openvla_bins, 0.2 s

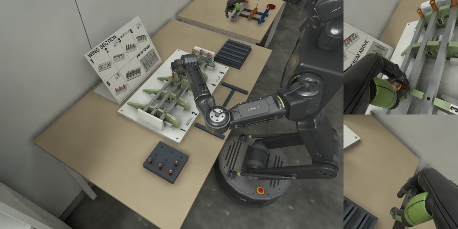R 364 -605 1372, -1 62 78, -90 -34 27, 11, tips 15 28 125, 15 65 126, 7 43 74, -10 40 66, -22 39 60. L 51 -203 1168, -5 56 83, 26 81 -53, 2, tips 15 -39 123, 24 -53 124, 6 -57 125, -10 -43 56, -22 -42 51. Base. Camera 884, 0 -62 -78

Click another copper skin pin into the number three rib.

128 128 128 128 128 128 29 128 128 128 128 128 128 128 128 128 128 128 128 128 128 128 128 124 124 128 128 128 0 128 128 128 128 128 128 128 128 128 128 128 128 128 128 128 128 128 128
